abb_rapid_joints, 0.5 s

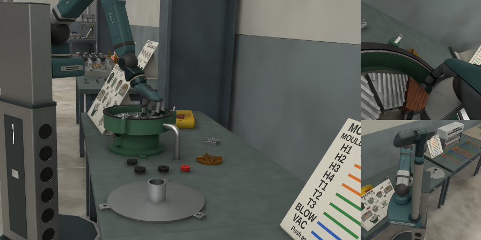R joints 87 42 118 -18 -6, 98 -523 126, -7 -1 -100, 14 -99 0, 29, tips 15 17 124, 15 79 125, 6 43 69. Torso joints 705. Base. Camera -1051 -1525 482, 78 59 -23, 61 -79 4
MoveAbsJ [87.1,42.1,118.1,-17.5,-6.3], vmax, fine, tool0;
g_MoveTo 29.2;
Set_thumb [15.1,17.0,124.5];
Set_index [14.9,79.0,125.2];
Set_middle [6.3,43.5,69.1];
Set_torso [705.0];
Set_base [0.0,0.0,0.0];

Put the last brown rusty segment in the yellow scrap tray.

MoveAbsJ [87.2,40.7,118.5,-16.5,-6.4], vmax, fine, tool0;
g_MoveTo 13.6;
Set_thumb [16.2,36.8,120.5];
Set_index [16.5,59.2,122.2];
Set_middle [6.3,43.5,68.0];
